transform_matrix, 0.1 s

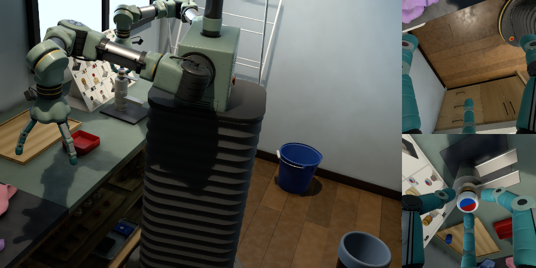R 432 -374 1010, 0 0 -100, -31 95 0, 41, tips 0 -30 145, 24 14 146, -24 14 146. L 348 492 1138, 0 0 -100, 0 -100 0, 142, tips 0 82 147, 71 -41 147, -71 -41 147. Base. Camera -111 1419 1786, 8 -86 -50, -98 -15 11
right matrix: -0.950 -0.311 0.000 0.432 -0.311 0.950 0.001 -0.374 0.000 0.001 -1.000 1.010; gripper: 0.041; thumb: 0.000 -0.030 0.145; index: 0.024 0.014 0.146; middle: -0.024 0.014 0.146
left matrix: 1.000 0.000 -0.002 0.348 0.000 -1.000 0.000 0.492 -0.002 0.000 -1.000 1.138; gripper: 0.142; thumb: 0.000 0.082 0.147; index: 0.071 -0.041 0.147; middle: -0.071 -0.041 0.147
base: 0.000 0.000 0.000

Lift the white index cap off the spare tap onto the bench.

right matrix: -0.953 -0.303 0.000 0.433 -0.303 0.953 0.002 -0.374 0.000 0.002 -1.000 1.007; gripper: 0.037; thumb: 0.000 -0.028 0.147; index: 0.023 0.013 0.147; middle: -0.023 0.013 0.147
left matrix: 1.000 0.000 -0.001 0.348 0.000 -1.000 0.000 0.492 -0.001 0.000 -1.000 1.138
